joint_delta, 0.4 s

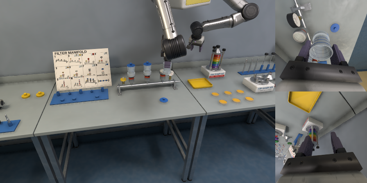R joints -57 23 -38 135 -42 -92 123, -10 -209 287, 9 -41 -91, 98 21 0, 53. L joints -40 18 -47 126 -18 -87 83, 33 79 236, 0 -1 -100, -58 82 -1, 57. Torso joints 691. Base. Camera -655 1032 732, 61 -59 -52, -70 -71 -1

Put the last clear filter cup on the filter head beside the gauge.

R499500500501500499500500 L577410512456510439451490
